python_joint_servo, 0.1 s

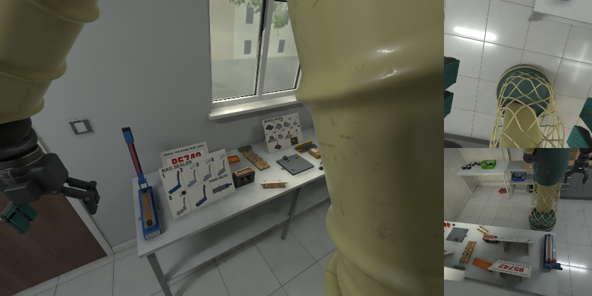R joints 159 -7 50 109 -14 -53 58, 489 213 533, 1 0 -100, 0 -100 0, 112. Torso joints 802. Base. Head -21 33. Camera 127 -32 871, 78 -31 -54, -36 -93 0
arm.servo_j([2.784, -0.129, 0.874, 1.898, -0.243, -0.927, 1.013])
arm.gripper.move(0.112)
torso.move(0.802)
base.move(0.000, 0.000, 0.000)
head.move(-0.374, 0.575)

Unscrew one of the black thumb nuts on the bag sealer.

arm.servo_j([2.782, -0.130, 0.874, 1.896, -0.243, -0.929, 1.012])
base.move(0.038, 0.000, 0.005)
